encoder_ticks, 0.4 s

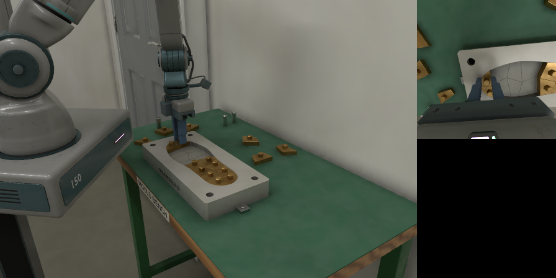R joints -36 39 22 131 -49 18 60, 270 302 836, 0 -1 -100, 66 -75 0, 21. Torso joints 561. Base. Camera 531 -580 1231, -18 90 -40, 98 18 -4
1643,2492,2301,3539,1488,2258,2730,21,561,0,0,2048

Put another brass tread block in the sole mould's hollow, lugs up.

1658,2458,2347,3533,1553,2300,2735,21,561,0,0,2048
